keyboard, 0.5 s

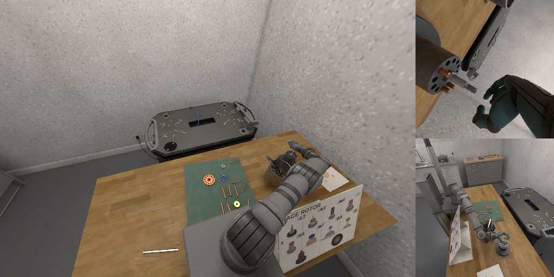R 557 645 597, 51 34 79, -83 -5 55, 8, tips 15 25 90, 15 54 92, 5 37 62. Base. Camera 818, 0 71 71, 100 0 0

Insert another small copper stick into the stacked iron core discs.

> a40 r23 s15 k3 e9 j15 x3 thumb 0 1 0 index 0 -2 0
